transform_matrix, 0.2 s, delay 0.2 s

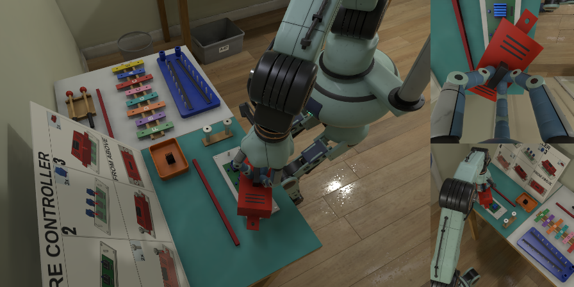R 394 317 919, 0 0 -100, -91 42 0, 8, tips 0 -20 146, 5 4 145, -8 4 144. Camera 573 555 1420, -19 -56 -81, -94 33 -1
matrix: -0.418 -0.909 0.002 0.394 -0.909 0.418 0.001 0.317 -0.002 -0.002 -1.000 0.919; gripper: 0.008; thumb: 0.000 -0.020 0.146; index: 0.005 0.004 0.145; middle: -0.008 0.004 0.144

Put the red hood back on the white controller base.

matrix: -0.187 -0.982 0.003 0.396 -0.982 0.187 -0.002 0.288 0.001 -0.003 -1.000 0.920; gripper: 0.000; thumb: 0.000 -0.002 0.138; index: 0.000 -0.010 0.138; middle: -0.006 -0.007 0.140
